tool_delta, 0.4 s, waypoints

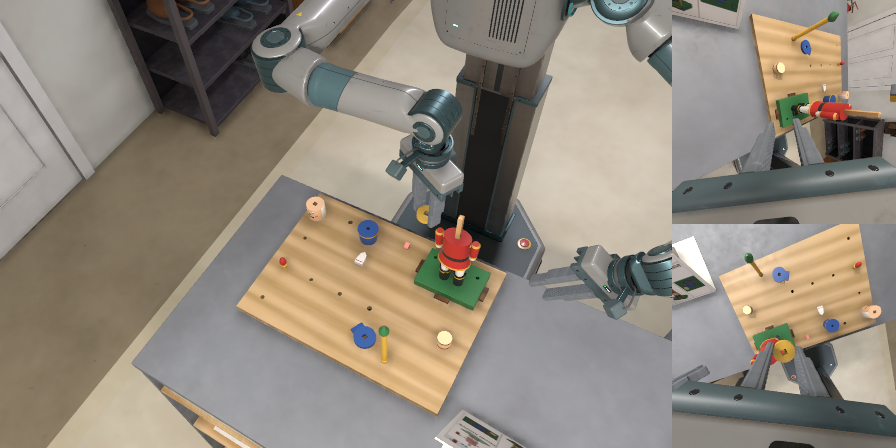R 107 951 684, 0 100 0, -51 0 86, 37. L 330 1059 567, -55 77 33, -66 -64 39, 33. Base. Camera 2101, -6 82 57, 100 7 0

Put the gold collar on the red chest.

R461463490499500498490 L500500500 B500500500
